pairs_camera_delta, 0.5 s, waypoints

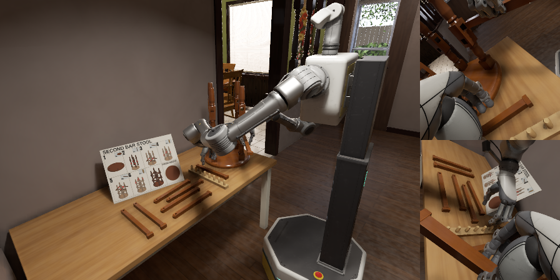R 214 19 1441, 5 92 39, -100 6 -3, 14, tips 16 33 134, 25 64 135, 6 64 135, -12 63 131. L -8 121 1440, 4 92 38, -65 32 -69, 70, tips 12 -8 134, 25 -94 135, 6 -94 135, -11 -94 131. Base. Camera 1411, -4 -92 -39

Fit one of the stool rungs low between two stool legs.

R: position x=-4 y=-2 z=+9 rotation rx=-0.4 ry=-0.9 rz=-3.0 grip=-14 thumb thumb_x=+1 thumb_y=+29 thumb_z=-11 index index_x=-2 index_y=-18 index_z=-7 middle middle_x=+0 middle_y=-7 middle_z=-4 ring ring_x=+0 ring_y=-4 ring_z=-2 | L: position x=+0 y=+0 z=+0 rotation rx=-0.1 ry=+0.0 rz=+0.0 grip=+1 thumb thumb_x=-1 thumb_y=+0 thumb_z=+0 index index_x=+0 index_y=+0 index_z=+0 middle middle_x=+0 middle_y=+0 middle_z=+0 ring ring_x=+0 ring_y=-1 ring_z=+0 | base forward=+0 left=+0 turn_left=+0.0
